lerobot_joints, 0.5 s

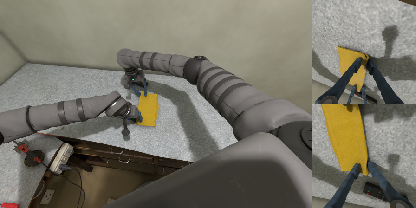R joints 72 16 -85 58 108 -113 106, 620 -161 27, -10 -19 -98, 44 87 -21, 26. L joints 73 18 -101 104 -141 71 -132, 462 -78 27, 19 -32 -93, 46 86 -20, 18. Camera 88 -29 643, 55 -23 -80, -39 -92 0
{"right_j1.pos": 71.7, "right_j2.pos": 16.3, "right_j3.pos": -84.6, "right_j4.pos": 58.5, "right_j5.pos": 107.8, "right_j6.pos": -113.0, "right_j7.pos": 106.4, "right_grip.pos": 21, "left_j1.pos": 73.4, "left_j2.pos": 18.0, "left_j3.pos": -100.8, "left_j4.pos": 103.7, "left_j5.pos": -141.2, "left_j6.pos": 70.9, "left_j7.pos": -132.4, "left_grip.pos": 14}

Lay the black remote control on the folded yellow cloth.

{"right_j1.pos": 71.9, "right_j2.pos": 15.7, "right_j3.pos": -84.7, "right_j4.pos": 58.2, "right_j5.pos": 107.9, "right_j6.pos": -113.1, "right_j7.pos": 106.6, "right_grip.pos": 21, "left_j1.pos": 73.7, "left_j2.pos": 18.3, "left_j3.pos": -100.8, "left_j4.pos": 104.0, "left_j5.pos": -141.0, "left_j6.pos": 70.8, "left_j7.pos": -132.6, "left_grip.pos": 21}
